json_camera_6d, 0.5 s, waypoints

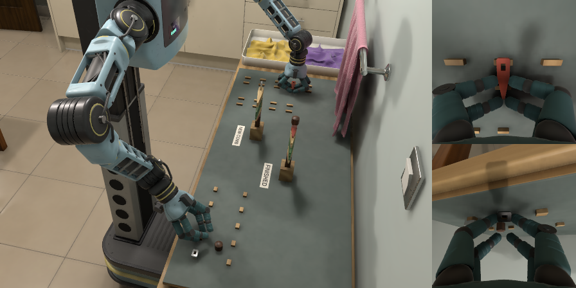R -36 236 1151, 62 75 24, 45 -59 67, 18, tips 18 -16 131, 19 18 131, -19 12 130, -19 -12 130. L 303 -207 1711, -2 75 66, 97 16 -16, 11, tips 19 13 109, 19 -15 110, -19 -9 109, -19 9 109. Base. Camera 976, 2 -75 -66
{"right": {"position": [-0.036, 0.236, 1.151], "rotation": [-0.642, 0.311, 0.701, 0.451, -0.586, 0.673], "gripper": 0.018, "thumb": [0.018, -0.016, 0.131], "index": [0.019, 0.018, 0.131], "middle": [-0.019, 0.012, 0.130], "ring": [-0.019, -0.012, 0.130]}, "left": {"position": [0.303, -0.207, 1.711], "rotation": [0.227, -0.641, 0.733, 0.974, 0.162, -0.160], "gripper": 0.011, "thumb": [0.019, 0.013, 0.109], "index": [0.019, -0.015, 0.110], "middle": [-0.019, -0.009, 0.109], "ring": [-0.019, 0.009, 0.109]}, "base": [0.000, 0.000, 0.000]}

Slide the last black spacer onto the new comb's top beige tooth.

{"right": {"position": [-0.036, 0.237, 1.152], "rotation": [-0.643, 0.311, 0.700, 0.451, -0.585, 0.674], "gripper": 0.001, "thumb": [0.018, -0.003, 0.126], "index": [0.019, -0.001, 0.123], "middle": [-0.019, -0.003, 0.123], "ring": [-0.019, 0.003, 0.123]}, "left": {"position": [0.303, -0.207, 1.711], "rotation": [0.227, -0.641, 0.733, 0.974, 0.162, -0.160], "gripper": 0.000, "thumb": [0.019, 0.006, 0.105], "index": [0.019, -0.005, 0.103], "middle": [-0.019, -0.001, 0.103], "ring": [-0.019, 0.000, 0.104]}, "base": [0.000, 0.000, 0.000]}
